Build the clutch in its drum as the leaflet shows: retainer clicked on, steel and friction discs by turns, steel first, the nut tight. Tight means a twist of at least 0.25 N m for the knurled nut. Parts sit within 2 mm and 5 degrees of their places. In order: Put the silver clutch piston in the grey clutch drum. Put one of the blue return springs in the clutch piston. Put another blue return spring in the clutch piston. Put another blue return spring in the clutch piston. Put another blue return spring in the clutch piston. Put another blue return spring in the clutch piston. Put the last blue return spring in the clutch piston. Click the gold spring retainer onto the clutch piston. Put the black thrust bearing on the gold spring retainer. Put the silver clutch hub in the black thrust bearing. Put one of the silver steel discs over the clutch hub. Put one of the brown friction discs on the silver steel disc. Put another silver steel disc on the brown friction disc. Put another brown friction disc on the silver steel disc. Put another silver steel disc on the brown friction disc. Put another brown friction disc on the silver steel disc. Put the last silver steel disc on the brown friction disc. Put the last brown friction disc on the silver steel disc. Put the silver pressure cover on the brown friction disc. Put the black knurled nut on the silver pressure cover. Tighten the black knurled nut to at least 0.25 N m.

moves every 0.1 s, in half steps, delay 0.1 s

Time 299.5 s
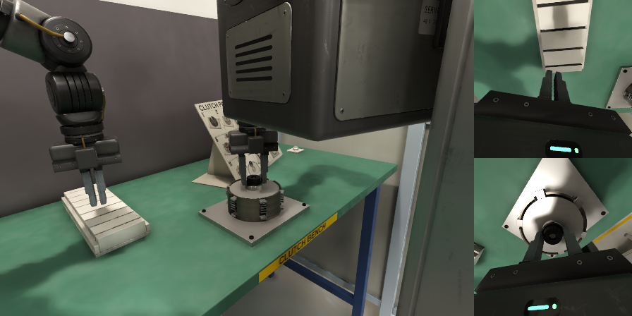C517 R507560391500600500599500514039e539466435 L426556361500600500590500544006e389456324

hold
hold
hold
hold
R502490501
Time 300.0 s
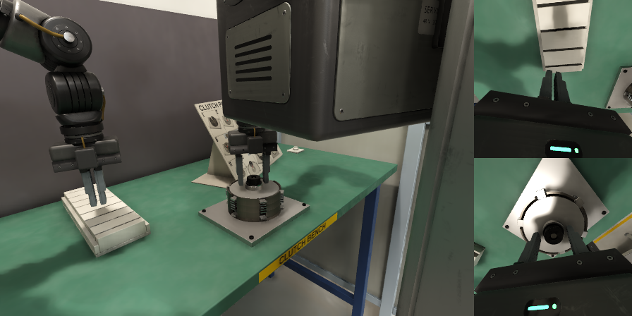C517 R506560391500600500599500514052e539466435 L426556361500600500590500544006e389456324

R501474498
R500454500
R502436501e502434499
R510434515e515414505
R526446533e535424516
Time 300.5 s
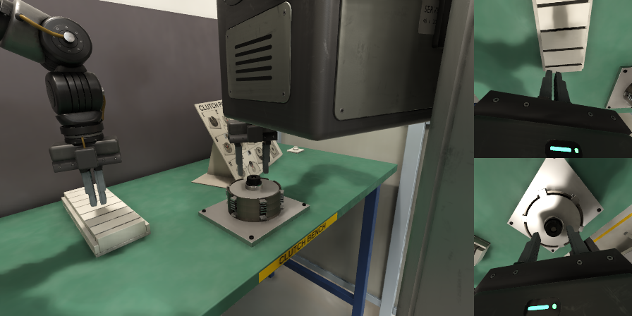C517 R506552391500600500599500513052e539458435 L426556361500600500590500544006e389456324

R544466555500500500500
R557480575
R566494588
R567502591
R563504585
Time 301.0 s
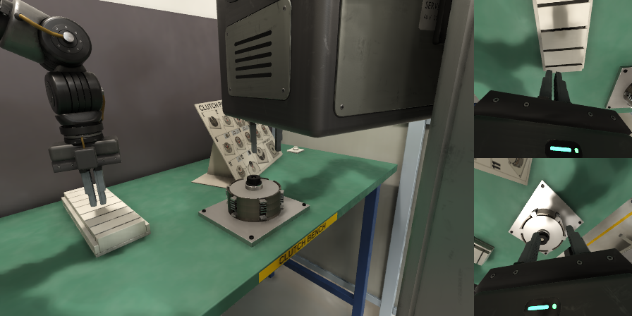C517 R517544406500600500599500514052e556447445 L426556361500600500590500544006e389456324

R560502580e592494533
R548498564
R534496548
R519498527
hold
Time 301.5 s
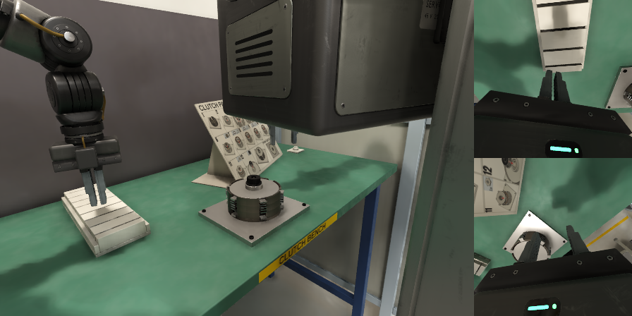C517 R531544424500600500599500514052e577446452 L426556361500600500590500544006e389456324

R501500502
hold
hold
hold
hold
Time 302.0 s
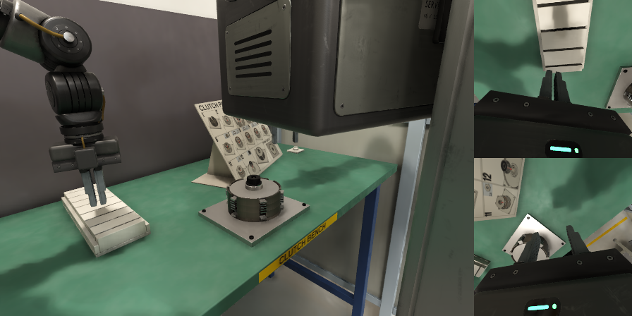C517 R532544426500600500599500514052e578446453 L426556361500600500590500544006e389456324

hold
hold
hold
hold
hold
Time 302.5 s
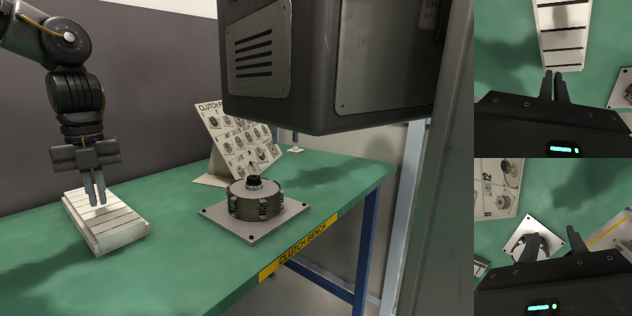C517 R532544426500600500599500514052e578446453 L426556361500600500590500544006e389456324

hold
hold
hold
hold
hold
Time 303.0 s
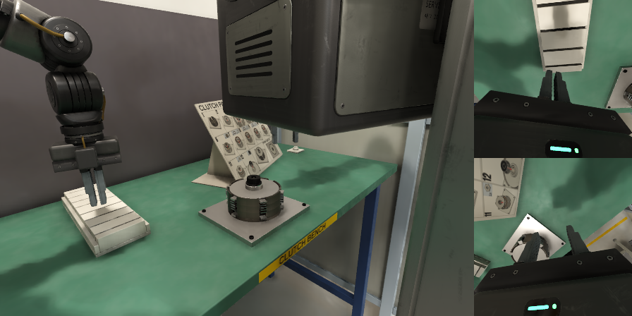C517 R532544426500600500599500514052e578446453 L426556361500600500590500544006e389456324

done
